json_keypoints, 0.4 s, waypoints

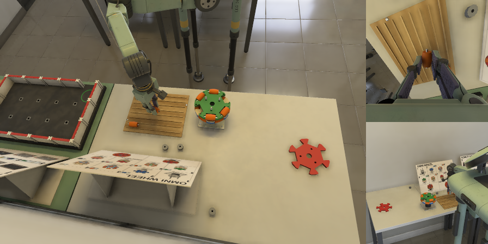R 713 -153 83, 1 -1 -100, 95 -31 1, 22. Base. Camera 1153 135 838, -45 -18 -88, -17 98 -12
{"arm": {"points": [712.4, -152.4, 203.1, 693.0, -146.9, 83.0, 733.1, -160.0, 83.3]}, "base": [0.0, 0.0, 0.000]}

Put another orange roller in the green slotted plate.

{"arm": {"points": [712.8, -38.9, 244.4, 705.2, -31.8, 124.4, 720.2, -45.6, 124.4]}}
